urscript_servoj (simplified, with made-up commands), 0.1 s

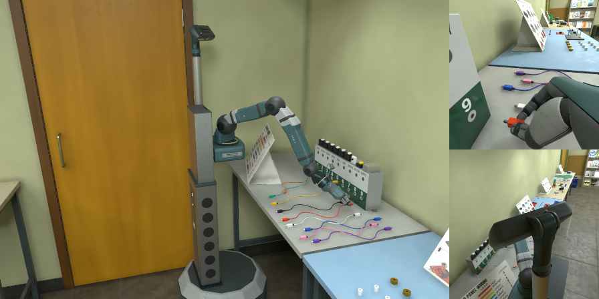R joints 53 61 91 -24 58, 505 -539 40, 67 -5 -74, -11 -99 -3, 0, tips 17 37 123, 16 57 124, 7 44 63. Torso joints 716. Base. Camera -444 -1901 812, 24 93 -30, 97 -26 -3
servoj([0.9329, 1.0623, 1.5815, -0.4168, 1.0114])
rq_move(255)
set_thumb([0.017, 0.037, 0.123])
set_index([0.016, 0.057, 0.124])
set_middle([0.007, 0.044, 0.063])
set_torso([0.716])
set_base([0.000, 0.000, 0.0000])

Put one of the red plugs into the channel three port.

servoj([0.9450, 0.9181, 1.6364, -0.2231, 1.0314])
set_thumb([0.018, 0.051, 0.118])
set_index([0.019, 0.042, 0.118])
set_middle([0.007, 0.045, 0.062])
set_base([0.000, 0.000, 0.0003])
